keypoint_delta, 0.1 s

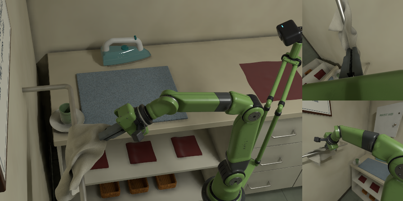R -85 918 773, -83 53 -18, -52 -85 -11, 2. Camera 1417, 5 69 72, 100 -7 0

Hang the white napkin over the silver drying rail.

R511528502515519503507514501
